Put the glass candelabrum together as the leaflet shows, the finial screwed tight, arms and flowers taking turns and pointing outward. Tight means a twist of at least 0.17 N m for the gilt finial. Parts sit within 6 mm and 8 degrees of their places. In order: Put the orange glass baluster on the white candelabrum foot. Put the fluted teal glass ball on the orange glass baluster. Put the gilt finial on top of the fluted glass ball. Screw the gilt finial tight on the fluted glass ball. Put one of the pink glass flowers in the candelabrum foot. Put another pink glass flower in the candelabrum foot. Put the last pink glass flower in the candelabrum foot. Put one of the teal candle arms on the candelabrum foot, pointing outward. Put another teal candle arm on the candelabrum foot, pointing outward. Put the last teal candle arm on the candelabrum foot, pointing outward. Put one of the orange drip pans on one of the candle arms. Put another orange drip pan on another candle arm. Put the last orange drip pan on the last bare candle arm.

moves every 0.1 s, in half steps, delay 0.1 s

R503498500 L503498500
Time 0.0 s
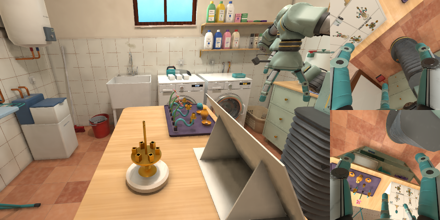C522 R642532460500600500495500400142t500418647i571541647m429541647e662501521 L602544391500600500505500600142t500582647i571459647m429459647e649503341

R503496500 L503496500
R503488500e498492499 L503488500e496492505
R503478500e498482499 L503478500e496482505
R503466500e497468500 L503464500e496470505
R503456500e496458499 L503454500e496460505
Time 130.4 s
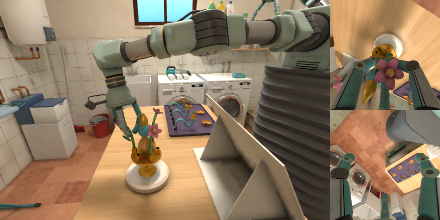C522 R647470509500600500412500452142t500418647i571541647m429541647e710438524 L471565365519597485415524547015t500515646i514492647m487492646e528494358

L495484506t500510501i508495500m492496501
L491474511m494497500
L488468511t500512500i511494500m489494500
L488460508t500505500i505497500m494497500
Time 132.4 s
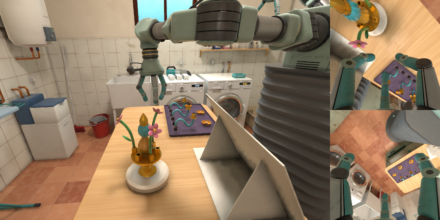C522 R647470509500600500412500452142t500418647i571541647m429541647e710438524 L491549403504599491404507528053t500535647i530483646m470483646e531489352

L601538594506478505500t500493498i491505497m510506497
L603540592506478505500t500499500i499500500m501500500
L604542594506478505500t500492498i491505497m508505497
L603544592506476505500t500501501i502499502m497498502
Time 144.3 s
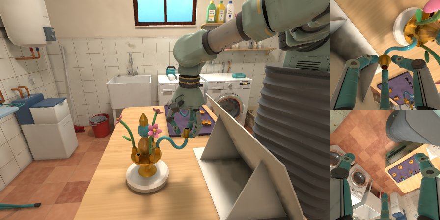C522 R647470509500600500412500452142t500418647i571541647m429541647e710438524 L517564364499600504400499498036t500526646i523487646m478487646e567479318

L506448505
L507442516i501499500
L511450543
L513466571498500499500e465498520
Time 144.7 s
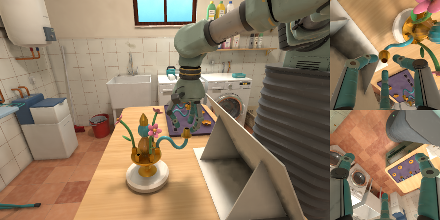C522 R647470509500600500412500452142t500418647i571541647m429541647e710438524 L518557365499600504400499498041t500529646i524486647m475486647e569476318

L517482604e438510536
L516494624e418522551
L517504635498500499500e406530562
L517508638t500501500i501500500m499500500e398538577
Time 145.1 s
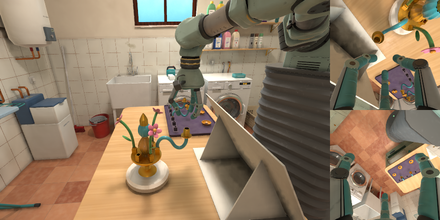C522 R647470509500600500412500452142t500418647i571541647m429541647e710438523 L520553380499600503400499498042t500529646i525485647m475485647e560476323

L519514639497498500500
L520514637
L520516637
L521518636t500501500i501499500m499499500
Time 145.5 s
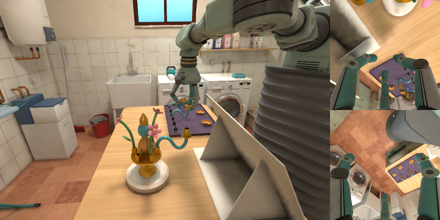C522 R647470509500600500412500452142t500418647i571541647m429541647e710438524 L522556403499600502400500497044t500530646i526485647m474485647e543483336

L523520637500498500500
L526520637
L526520637499498502500
L527522635500498503500
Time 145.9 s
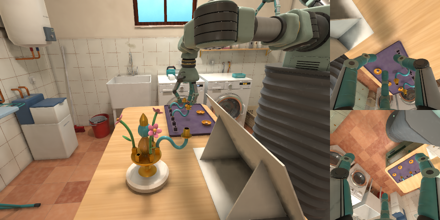C522 R647470509500600500412500452142t500418647i571541647m429541647e710438524 L525559426500600501400500496046t500531646i527485647m473485647e529491356

L530524635500498503500
L530524635500496503500e469548644
L531524634e480542648
L531526631e489536643
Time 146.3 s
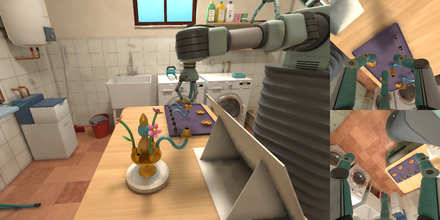C522 R647470509500600500412500452142t500418647i571541647m429541647e710438524 L529564449499600501400499495046t500531646i527485647m473485647e522501379

L528528621500498503500
L526528609
L521526586
L515524565502498501500
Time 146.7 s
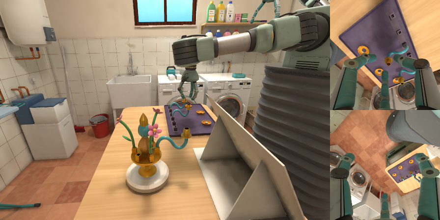C522 R647470509500600500412500452142t500418647i571541647m429541647e710438524 L534569470498600500400498494046t500531646i527485647m473485647e521507401

L511522543
L508520525
L504516511
L503510505
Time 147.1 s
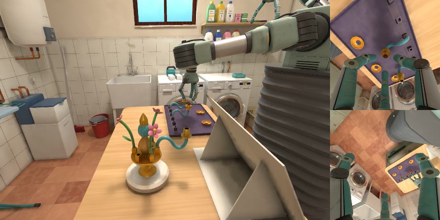C522 R647470509500600500412500452142t500418647i571541647m429541647e710438523 L535573480497600500400497493046t500531646i527485647m473485647e522510410

L502504501
L503500500
hold
hold
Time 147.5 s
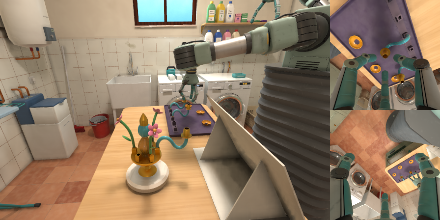C522 R647470509500600500412500452142t500418647i571541647m429541647e710438523 L536575480497600500400497493046t500531646i527485647m473485647e523511411

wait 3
L501512498499500502500
L498528499i498501499m501501500
L500546497t500499500i499501499
L501554498t500497500i498501500m502501500
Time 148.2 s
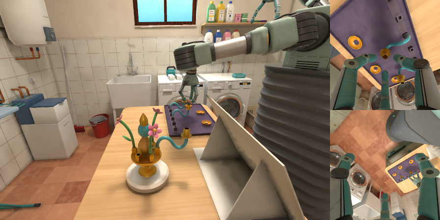C522 R647470509500600500412500452142t500418647i571541647m429541647e710438523 L535577480497600500400497493045t500531646i526485647m473485647e523512411

L501550498499502502500t500495499i493504498m507504498
L501540498t500497500i498501500m503501500
L501524498t500491500i492504500m508505500
L501514498500500500500t500489501i492505501m509505501
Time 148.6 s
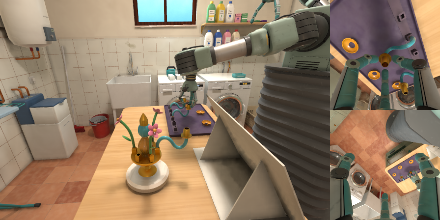C522 R647470509500600500412500452142t500418647i571541647m429541647e710438523 L535586480496600499400496493036t500527646i522487646m478487646e524516412

Lt500489500i491506500m510506500
Lt500497499i496503498m505503498
Lt500488494i483509491m517510490
Lt500479487i472516480m528516479
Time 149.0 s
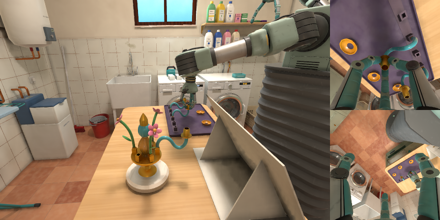C522 R647470509500600500412500452142t500418647i571541647m429541647e710438523 L535588480497600499400497493020t500517647i516491647m484491647e524517412

Lt500474484i467518474m533518474
L501494498
L501488498500500506500t500476485
L503478500501500508500
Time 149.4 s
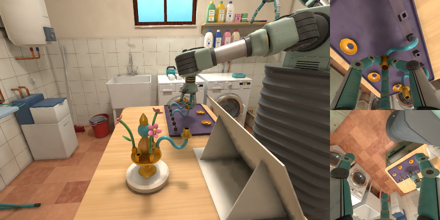C522 R647470509500600500412500452142t500418647i571541647m429541647e710438523 L535588480497600499400497493018t500515645i516491647m484491647e524517412

L503470500
L501464498499500507500
L501462498
L500464497
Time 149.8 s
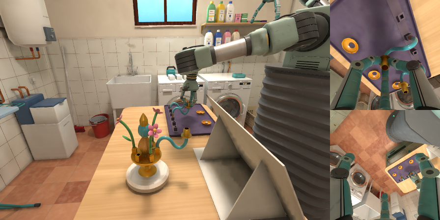C522 R647470509500600500412500452142t500418647i571541647m429541647e710438523 L535584480494600499400494493018t500515645i516491647m484491647e524515412

L501474498i470518477m529517477
Lt500480488i473517480m526516481
Lt500484491i477515484m522513485
L504494498t500481489i474516481m525515482
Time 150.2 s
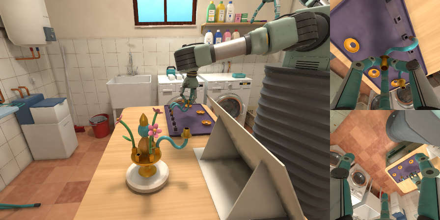C522 R647470509500600500412500452142t500418647i571541647m429541647e710438523 L535580480493600499400493493014t500514645i514491645m488492645e523513412

Lt500478487i472518478m527516479
Lt500477485i470518476m528517477
L500488497502498501500
L496476492502494501500m528517478
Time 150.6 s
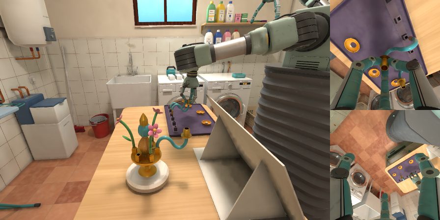C522 R647470509500600500412500452142t500418647i571541647m429541647e710438523 L535580480493600499400493493014t500514645i514492645m488493645e523513412

L485464477502484501500
L468456457502470501500
L452454436503458500500
L440456423506448500500
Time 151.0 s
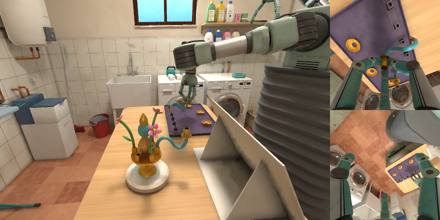C522 R647470509500600500412500452142t500418647i571541647m429541647e710438523 L531575476492600499402492483013t500514645i514492645m488493645e522511409

L435460413506442500500
L432464411506440500500
L432466411504438498500
L432468411504438498500i471519476
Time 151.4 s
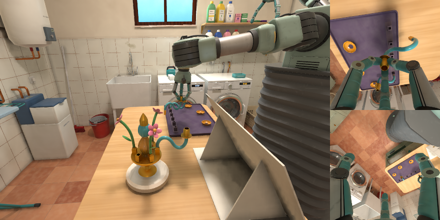C522 R647470509500600500412500452142t500418647i571541647m429541647e710438523 L520568462493600500413494451013t500514645i514492645m488493645e521506393

L430470409503438500500
L430470409503438500500
L430470409504438501500
L430470409506438500500
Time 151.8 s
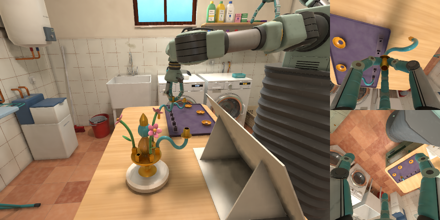C522 R647470509500600500412500452142t500418647i571541647m429541647e710438524 L508564447494600500436496423013t500514645i514492645m488492645e522502379

L431472408506438500500
L431472408504438498500
L431472408504438498500
L430472409504438498500i471519476m527517479
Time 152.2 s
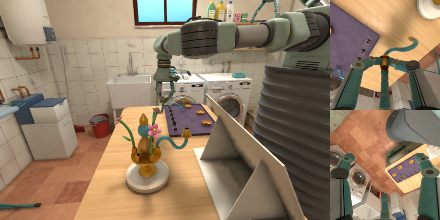C522 R647470509500600500412500452142t500418647i571541647m429541647e710438524 L496560432495600501468499405013t500514645i514492645m488492645e525497367

L430474409503438500500
L430474409503438500500
L431476408503438500500
L433476406504438498500
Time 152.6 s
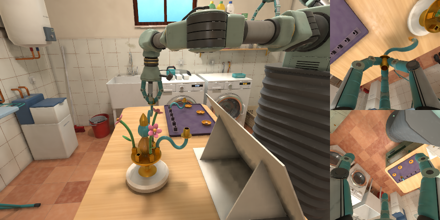C522 R647470509500600500412500452142t500418647i571541647m429541647e710438524 L483556417495600501504501400013t500514645i514492645m488492645e528493360

L439478409501440498500
L445480414501446498500
L456484426500454497500
L466490437498464499500
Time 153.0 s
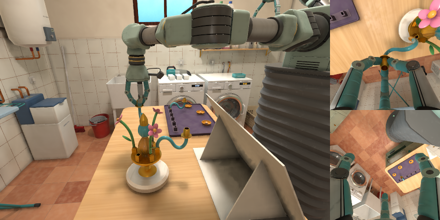C522 R647470509500600500412500452142t500418647i571541647m429541647e710438524 L472553402497600501537503407013t500514645i514492645m488492645e529491356

L478496455498474499500
L487504468499482502500
L494506479500488500500t501476485i471520476m526518480
L499508489
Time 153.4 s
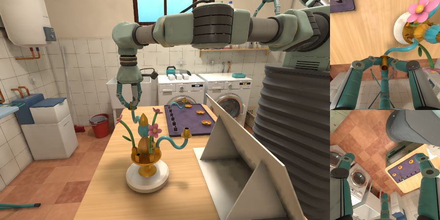C522 R647470509500600500412500452142t500418647i571541647m429541647e710438524 L468553394497600501551502414013t500514645i514492645m488492645e529490356

hold
L503502497
hold
hold
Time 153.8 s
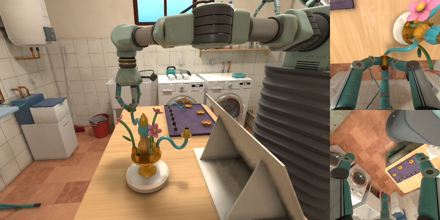C522 R647470509500600500412500452142t500418647i571541647m429541647e710438524 L467554393498600501552502415013t500514645i514492645m488493645e529490356

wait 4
L502506501500498500500
L499514502498496499500
L499518502
L500516500
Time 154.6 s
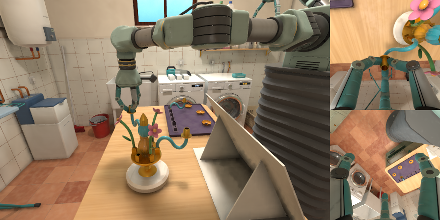C522 R647470509500600500412500452142t500418647i571541647m429541647e710438524 L467556394498600500553501415013t500514645i514492645m488493645e529491357

L503512500
L504510501
L504510501
L503510500
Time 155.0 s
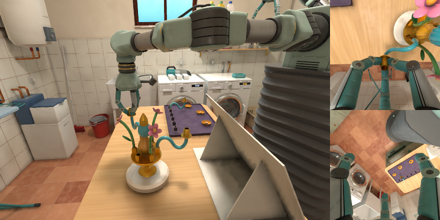C522 R647470509500600500412500452142t500418647i571541647m429541647e710438524 L467559394498600500554501416013t500514645i514492645m488493645e528492358

Lt501476484i471521476m526517481
hold
hold
hold
hold
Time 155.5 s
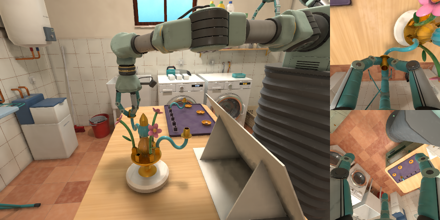C522 R647470509500600500412500452142t500418647i571541647m429541647e710438524 L466561394498600500554501416013t500514645i514493645m488493645e528492358

L504504498
L505514497
L505520497
L504518498
L503510500
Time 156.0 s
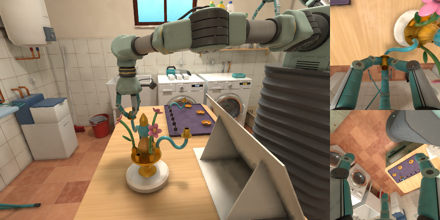C522 R647470509500600500412500452142t500418647i571541647m429541647e710438524 L467563394498600500554501416013t500514645i514493645m488493645e528493358

hold
L504498498
hold
hold
Lt501475484m525516482
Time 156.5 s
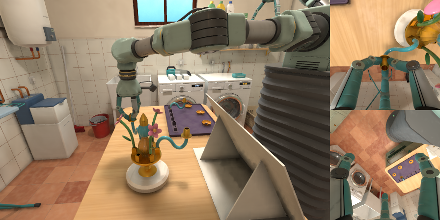C522 R647470509500600500412500452142t500418647i571541647m429541647e710438524 L467565394498600500554501416013t500514645i514493645m488493645e528493358

Lt501481489i477516483m519513487
Lt500493497i491506496m507505497
Lt500501500i501500500m499500500
Lt500502500i502499500m499499500
Lt500503499i502499499m498499499
Lt500504499i503499499m497499499
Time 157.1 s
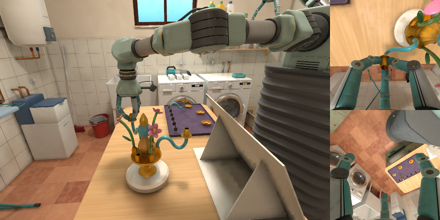C522 R647470509500600500412500452142t500418647i571541647m429541647e710438524 L467564394498600500554501416018t500516645i516491646m486492646e528493358

Lt500508501i506496500m492496500
Lm493496501
Li503498501
Lt500502501i501499501
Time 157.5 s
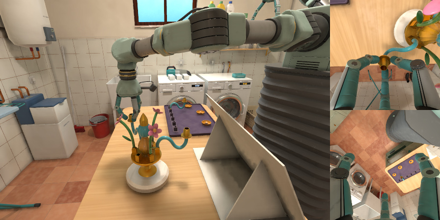C522 R647470509500600500412500452142t500418647i571541647m429541647e710438524 L467565393498600500554501416031t500524646i521488646m480489646e528493358

L503494500t500503501i502498501m497498501
L503480500
L504462501t500503500i503499500m497498500
L509448508500502500500i502499500
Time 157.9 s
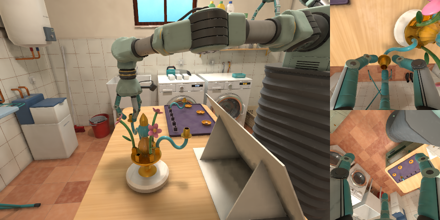C522 R647470509500600500412500452142t500418647i571541647m429541647e710438524 L467563394498600500554501416039t500527647i523486647m476486647e528493358

L516444519500508500500
L529456540500520500500
L541470566499534502500
L554486591499546502500
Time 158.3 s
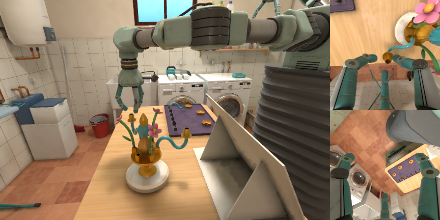C522 R647470509500600500412500452142t500418647i571541647m429541647e710438524 L469555398498600500548501412042t500529647i525485647m475485646e529491357

L563496606499552502500t500501500
L566502611500556500500
L568506615500556500500
L566508614498558499500e478526557
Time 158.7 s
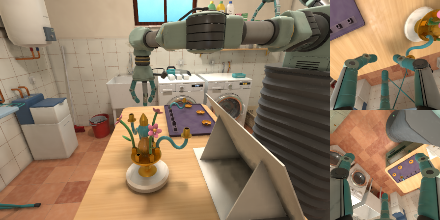C522 R647470509500600500412500452142t500418647i571541647m429541647e710438524 L479555415497600500520500402043t500529647i525485647m475485646e527493361

L568510615498558499500i501500500m499500500e477524564
L568510615498558499500
L568512615500558500500
L568514615500556500500
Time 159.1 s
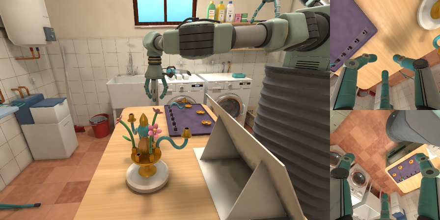C522 R647470509500600500412500452142t500418647i571541647m429541647e710438524 L490557435498600500486499401043t500530647i526485647m474485647e524497370

L568514615499556502500t500501500i501499500
L568514615499556502500
L566514614500558500500
L567514612498558499500
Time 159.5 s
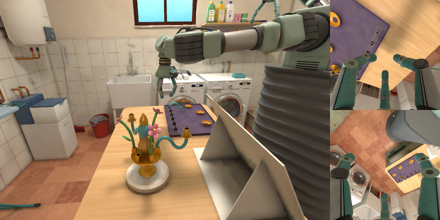C522 R647470509500600500412500452142t500418647i571541647m429541647e710438524 L500560454497600500455499411045t500530647i527485647m474485647e521502384

L566514614498558499500m499499500
L568514615499556502500
L566516614499556502500
L566516614500556500500
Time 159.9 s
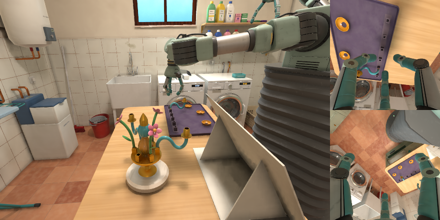C522 R647470509500600500412500452142t500418647i571541647m429541647e710438523 L511563474498600500428498431046t500530647i527485647m473485647e520505401

L566518614500558500500
L566518614500558500500
L567520612499556502500
L563520606499552502500
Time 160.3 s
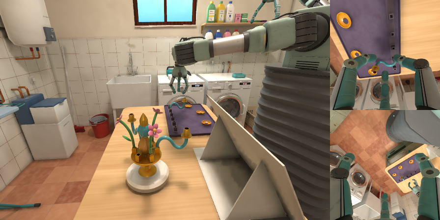C522 R647470509500600500412500452142t500418647i571541647m429541647e710438523 L522567493498600500409498459046t500530647i527485647m473484647e524507420

L558522596499548502500
L548522577500540500500
L537522558500530500500
L525518539502520501500
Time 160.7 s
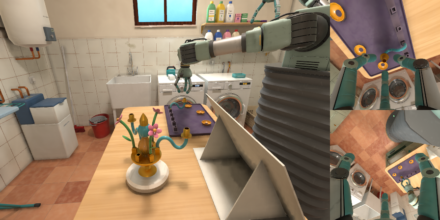C522 R647470510500600500412500452142t500418647i571541647m429541647e710438523 L531571509497600499401497485046t500530647i527485647m473484647e530508437

L516518524502512501500
L508514512502508501500
L505512504
hold
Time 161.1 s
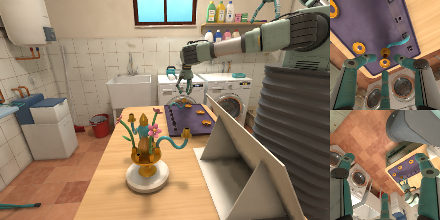C522 R647470509500600500412500452142t500418647i571541647m429541647e710438523 L533574513497600500400497492046t500530647i527485647m473484647e533510443

hold
hold
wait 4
L500512497
L498528496498500499500t500499500i499501500m501500500
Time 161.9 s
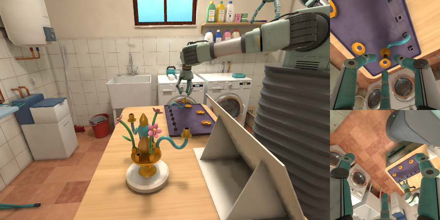C522 R647470509500600500412500452142t500418647i571541647m429541647e710438523 L533575514497600500400497493046t500530647i527485647m473484647e534511443

L498546496t500496499i494503498m505503498
L500552497t500498500i498501500m503502500
L500550497t500494499i493504498m507504498
L501540498t500498501i499501501m501500501
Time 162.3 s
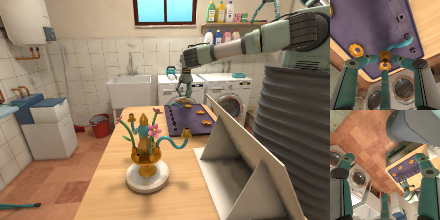C522 R647470509500600500412500452142t500418647i571541647m429541647e710438523 L533582513498600499400498493039t500528646i523486646m476486646e535514443

L501524498t500491501i492505501m507504501
L501512498t500489500i492505501m508505501
Lt500488500i489506500m510506500
Lt500494500i495503500m505503500
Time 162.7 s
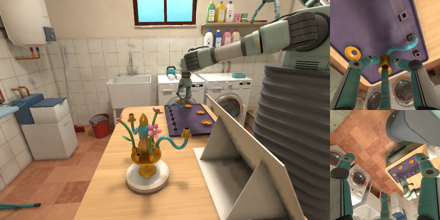C522 R647470509500600500412500452142t500418647i571541647m429541647e710438523 L532588513498600499400498493024t500519647i517490647m482490647e536517444

Lt500498499i498501499m501501499
Lt500488494i485509491m514508492
Lt500479488i475515482m524514483
L504496498t500474484i469519475m531518476
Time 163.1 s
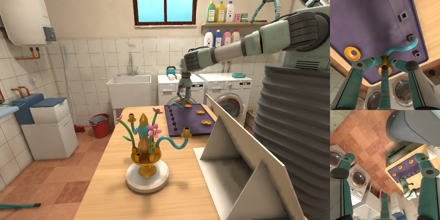C522 R647470509500600500412500452142t500418647i571541647m429541647e710438523 L532588513497600499400497493015t500515647i513492647m487492646e536517444

L504490498500500503500t500474483i469519474m530518475
L505480497500500506500t500474483i469520474m530519476
L504468498501500508500
L503462497
